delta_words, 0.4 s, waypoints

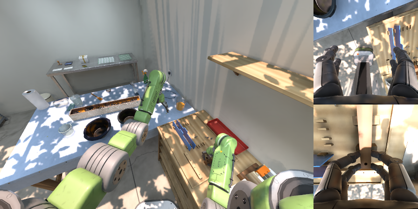R 349 756 254, 0 100 0, 40 0 -91, 20, tips 18 -18 146, 18 18 146, -18 18 146, -18 -18 146. L 2 540 519, 0 100 0, 100 0 6, 126, tips 18 74 147, 18 -74 147, -18 -74 147, -18 74 147. Base. Camera 833, 0 68 73, 100 0 0

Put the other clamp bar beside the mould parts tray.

R down 4 tipaway 0 close 15t500517493i500475489m500474488r500525490 L right 0 tipaway 0 B500500500
